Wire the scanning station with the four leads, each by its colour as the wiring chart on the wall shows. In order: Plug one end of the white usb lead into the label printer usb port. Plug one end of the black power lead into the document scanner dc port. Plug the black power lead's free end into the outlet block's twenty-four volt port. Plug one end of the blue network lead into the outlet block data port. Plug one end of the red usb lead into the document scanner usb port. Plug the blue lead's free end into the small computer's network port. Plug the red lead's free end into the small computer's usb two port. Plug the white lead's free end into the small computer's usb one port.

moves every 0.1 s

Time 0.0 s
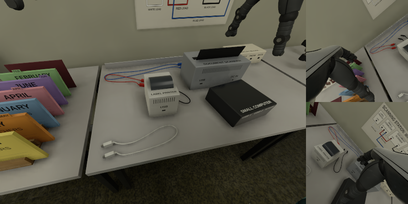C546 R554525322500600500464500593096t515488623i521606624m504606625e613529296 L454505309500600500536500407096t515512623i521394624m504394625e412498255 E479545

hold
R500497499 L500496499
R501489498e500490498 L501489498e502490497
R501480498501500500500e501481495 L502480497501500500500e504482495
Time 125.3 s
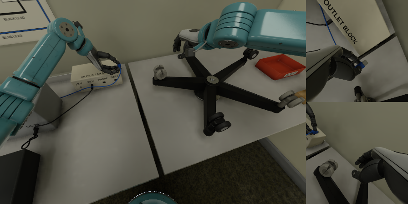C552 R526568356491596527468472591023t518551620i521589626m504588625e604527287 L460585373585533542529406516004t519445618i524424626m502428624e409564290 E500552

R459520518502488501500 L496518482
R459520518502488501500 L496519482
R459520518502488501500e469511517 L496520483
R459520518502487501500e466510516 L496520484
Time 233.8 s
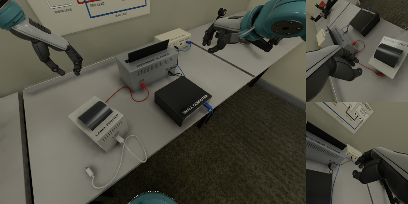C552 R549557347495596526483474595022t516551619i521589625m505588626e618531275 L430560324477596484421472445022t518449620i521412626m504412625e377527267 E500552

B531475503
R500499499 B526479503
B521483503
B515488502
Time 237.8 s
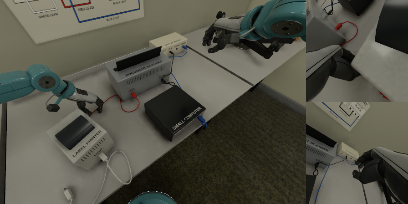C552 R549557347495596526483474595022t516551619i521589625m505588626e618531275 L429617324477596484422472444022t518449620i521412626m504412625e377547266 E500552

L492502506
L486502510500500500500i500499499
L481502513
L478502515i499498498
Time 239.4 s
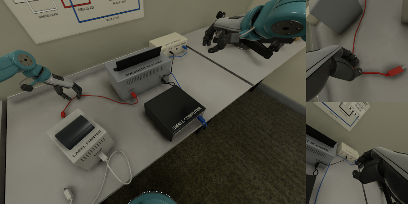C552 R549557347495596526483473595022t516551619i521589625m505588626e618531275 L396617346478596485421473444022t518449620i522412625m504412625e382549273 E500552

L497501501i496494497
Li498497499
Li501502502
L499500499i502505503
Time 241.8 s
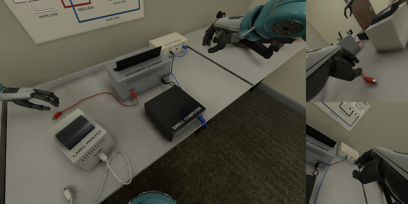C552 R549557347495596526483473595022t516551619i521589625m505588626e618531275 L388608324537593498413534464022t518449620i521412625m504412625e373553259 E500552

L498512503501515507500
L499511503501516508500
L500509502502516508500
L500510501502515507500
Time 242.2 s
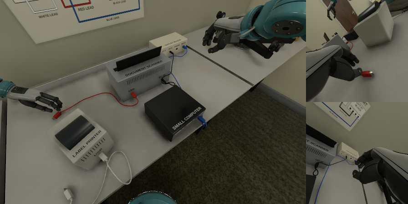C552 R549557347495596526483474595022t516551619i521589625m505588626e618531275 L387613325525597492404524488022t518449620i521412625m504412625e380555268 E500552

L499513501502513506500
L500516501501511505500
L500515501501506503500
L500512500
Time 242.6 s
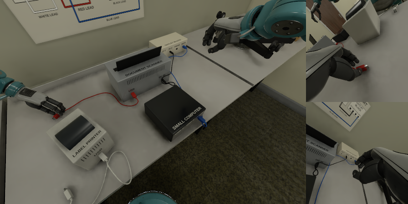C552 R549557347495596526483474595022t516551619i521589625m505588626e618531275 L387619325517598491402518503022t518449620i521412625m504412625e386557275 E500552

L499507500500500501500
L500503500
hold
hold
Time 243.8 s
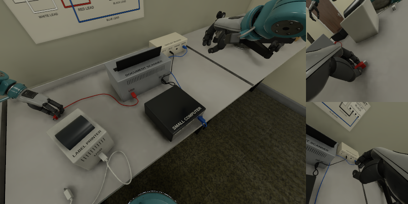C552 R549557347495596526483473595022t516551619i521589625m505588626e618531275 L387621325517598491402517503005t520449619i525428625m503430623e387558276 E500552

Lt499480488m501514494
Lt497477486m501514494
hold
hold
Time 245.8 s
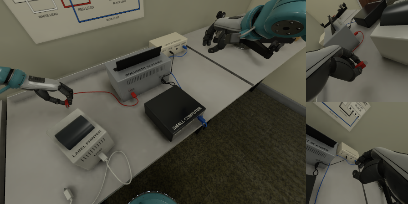C552 R549557347495596526483474595022t516551619i521589625m505588626e618531275 L408600325504600492416498445004t520447619i526427625m504430623e369543250 E500552

L517488501497482504500
L516489501496482503500
L516489501496481503500
L517488501495481503500
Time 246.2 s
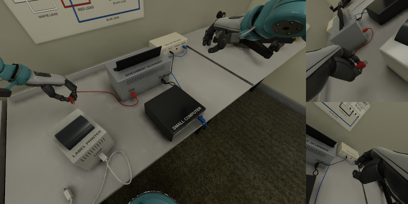C552 R549557347495596526483474595022t516551619i521589625m505588626e618531275 L415595326501599487434491425004t519447619i526427625m504430623e368541250 E500552

L518488501495482503500
L518488501495482502500e504493511
L518487501495481502500
L519486501495481502500
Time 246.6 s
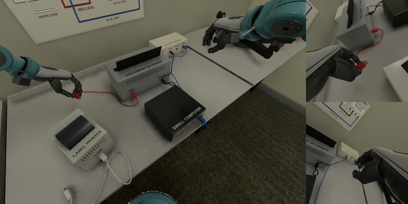C552 R549557347495596526483473595022t516551619i521589625m505588626e618531275 L423590326502598480457482411003t519447619i526427625m504430623e370539255 E500552

L521486501495482502500
L523485502495483501500
L522485501495485501500
L514490500497491500500
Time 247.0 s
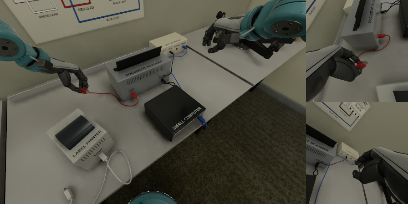C552 R549557347495596526483474595022t516551619i521589625m505588626e618531275 L432584326505596473481475405003t519447619i526427625m504430623e374537263 E500552

hold
hold
L500500500500500500500
hold
hold
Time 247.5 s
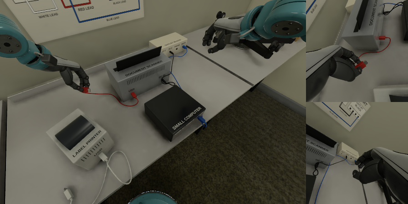C552 R549557347495596526483474595022t516551619i521589625m505588626e618531275 L433583326506596473483474405003t519447619i526428625m504430623e375537264 E500552

B499497502
B497490505
B496482509
B495474513
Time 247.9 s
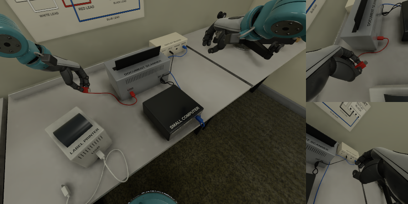C552 R549557347495596526483474595022t516551619i521589625m505588626e617531275 L433583326506596473483474405003t519447619i526428625m504430623e374537265 E500552

B494467516
L501500500 B492461519
B491455522
B491450525
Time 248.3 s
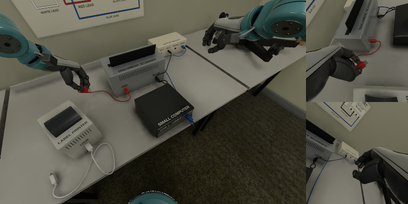C552 R549557347495596526483474595022t516551619i521589625m505588626e616531275 L433583326506596473483474405003t519447619i526428625m504430623e373537266 E500552

B490445527
B489441529
B488437531
B488434533
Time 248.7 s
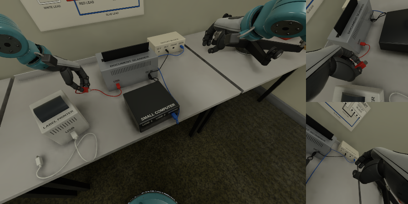C552 R549557347495596526483474595022t516551619i521589625m505588626e615531275 L433583326506596473483474405003t519447619i526428625m504430623e372537267 E500552

B488432534
B488431534
B487430534
B487431534
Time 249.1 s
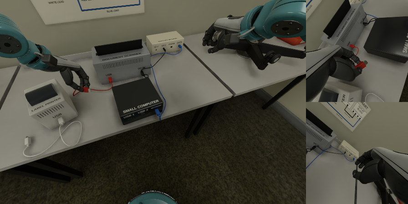C552 R549557347495596526483474595022t516551619i521589625m505588626e618531275 L433583326506596473483474405003t519447619i526428625m504430623e375537264 E500552

B488432533
B488434532
B488437531
B489440530
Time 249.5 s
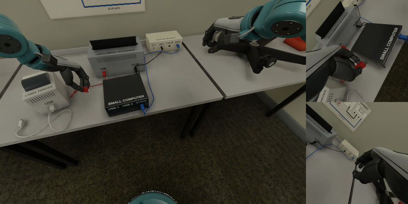C552 R549557347495596526483474595022t516551619i521589625m505588626e615531275 L433583326506596473483474405003t519447619i526428625m504430623e372537266 E500552

B490444528
B491450525
B491456522
B492461519
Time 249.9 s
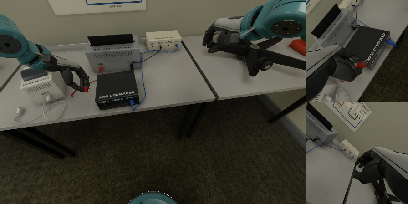C552 R549557347495596526483474595022t516551619i521589625m505588626e616531275 L433583326506596473483474405003t519447619i526428625m504430623e373537266 E500552

B494467516
B495474513
B496482509
B498489506
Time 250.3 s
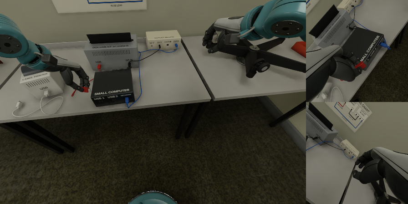C552 R549557347495596526483473595022t516551619i521589625m505588626e617531275 L433583326506596473483474405003t519447619i526428625m504430623e374537265 E500552

hold
hold
hold
hold
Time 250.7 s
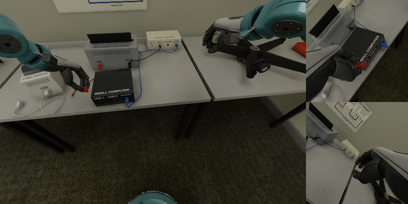C552 R549557347495596526483474595022t516551619i521589625m505588626e618531275 L433583326506596473483474405003t519447619i526428625m504430623e375537264 E500552

hold
hold
hold
R495502500 L502504497497494501500
R490505500500499500500 L504509494493488501500
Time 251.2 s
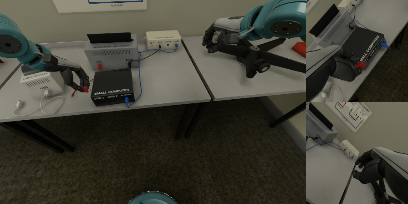C552 R548557347495596526483473595022t516551619i521589625m505588626e618531276 L433584326507596472487473405003t519447619i526428625m504430623e375537265 E500552

R485507500500498500500 L504511493491485501500
R482508500500497500500 L503510493490484500500
R479510500500496500500 L504509494490484500500
R477512500499496500500 L504509495490484500500
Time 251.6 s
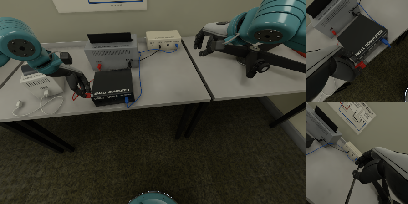C552 R541560347494596526479473594022t516551619i521589625m505588626e614533280 L435588323514591461508460409003t519447619i526428625m504430623e377538268 E500552

R474512500499495500500 L503509495490484499500
R472513500500494500500 L503508495490484498500
R471513500500493500500e485503513 L503508496491484497500
R472514500500493500500 L503507496491484497500
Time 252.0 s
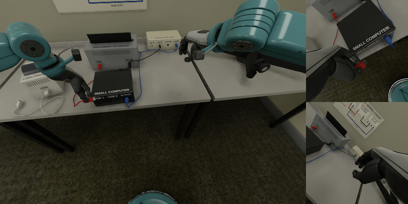C552 R529566347492597524471475592022t516551619i521589625m505588626e608535285 L437591320527584453527446420003t519447619i526428625m504430623e379539271 E500552

R471513500500493500500 L502507496491484497500
R471514500499493500500 L502507496491484496500
R471513500500492500500 L503507496491484495500e500501500
R471513500500492500500 L503507497492483495500
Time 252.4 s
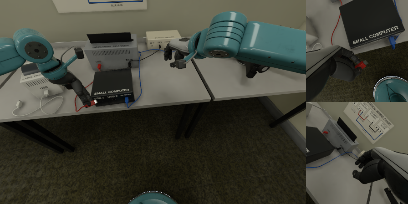C552 R517572347490597523461475589022t516551619i521589625m505588626e601537291 L439594318543575450541435437003t519447619i526428625m504430623e379541271 E500552

R472514500500492500500 L503507497492483494500
R472514501500492500500 L503507497492484493500
R472514500499492500500e482504509 L503507497493484493500
R472514500499492500500e482503508 L504507497494484493500
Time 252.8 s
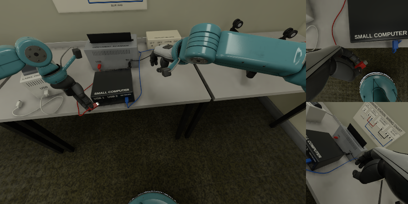C552 R504578347488597520451476584022t516551619i521589625m505588626e593540295 L441596317561565455548424456003t519447619i526428625m504430623e378542269 E500552

R472513500500492500500 L504507497494484493500
R473515500500492500500 L504507497494484492500
R473515500500493500500 L504507498495483491500
R472516500500493500500 L505507498495483491500
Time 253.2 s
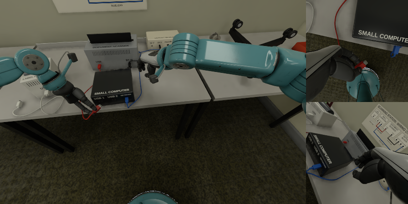C552 R492584347486597518442477578022t516551619i521589625m505588626e584544298 L444599317578553467547416474003t519447619i526428625m504430623e376545266 E500552

R472516500500494500500 L505507498496484491500
R474516500500494500500 L505507498497484491500
R476515500500495500500 L506506499497484491500
R477514500500496500500e480504503 L507506500497484490500
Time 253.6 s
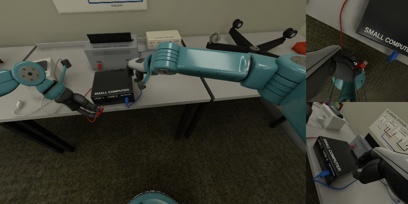C552 R481591347485597517435477572022t516551619i521589625m505588626e575547300 L447601317590541485539409489003t519447619i526428625m504430623e373547260 E500552

R479513500500496500500 L507506500498484490500
R482511500500497500500 L507507501499483490500
R485512500500498500500 L509507502500483490500
R487512501 L509506504500484490500
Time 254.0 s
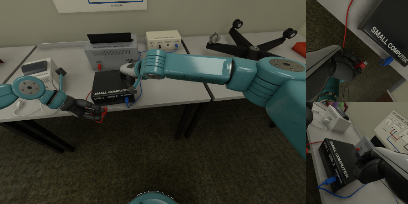C552 R473596347484598516432478569022t516551619i521589625m505588626e567550301 L450604318596527507527404499003t519447619i526428625m504430623e371549255 E500552

R489511500 L509506505500484490500
R492510500 L510507507501485491500
R495508500 L509510511501490494500
R497507500 L507511513
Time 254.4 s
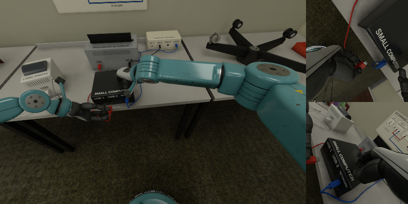C552 R469600347484597516431478569022t516551619i521589625m505588626e563552301 L454607322595514526514401502003t519447619i526428625m504430623e371552254 E500552

L504507509500498500500
R499501500
R500500500
L500500500
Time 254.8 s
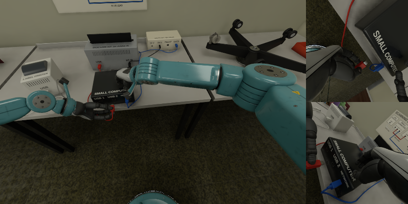C552 R469602347484597516432478569022t516551619i521589625m505588626e563553301 L455608325595514528514401503003t519447619i526428625m504430623e372553256 E500552

hold
hold
R500509500 L501502509498502504500
R500518500 L501504518497504507500e511499523
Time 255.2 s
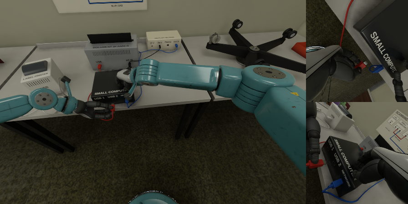C552 R469603347484597516431477569021t516553618i521589625m505588626e563554301 L456609327595518526518402504003t519447619i526428625m504430623e373554258 E500552

R500515500 L501503520497503505500
L499503516498502503500
L498503510
L499501505500500500500
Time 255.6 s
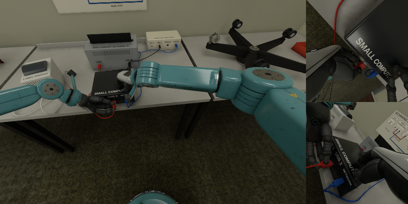C552 R469604347483597517432476569018t516555617i521588625m505588626e563555301 L455610332595523523522403506003t519447619i526428625m504430623e377554265 E500552

hold
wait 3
L499502502
L498502502
L498502502
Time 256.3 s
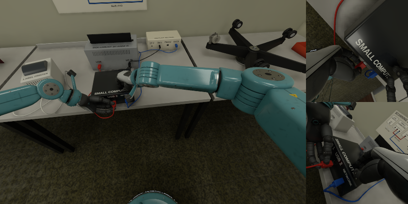C552 R469604347483597517432476569018t516555617i521588625m505588626e563555301 L455610333595522523522402505003t519447619i526428625m504430623e377554265 E500552

hold
hold
L499501503500500501500
L499501504500499502500
